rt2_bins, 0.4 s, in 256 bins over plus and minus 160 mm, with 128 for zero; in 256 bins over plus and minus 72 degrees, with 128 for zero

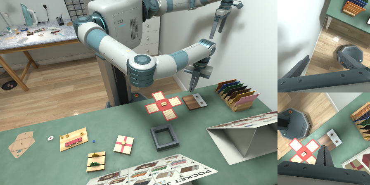R 582 66 115, -1 -1 -100, 97 24 -1, 3. L 452 552 243, 0 0 -100, 0 -100 0, 128. Base. Camera 804 -549 707, -52 46 -72, 70 71 -4

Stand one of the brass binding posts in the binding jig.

0 143 162 98 128 128 128 255 128 128 128 128 128 128 0 128 128 128
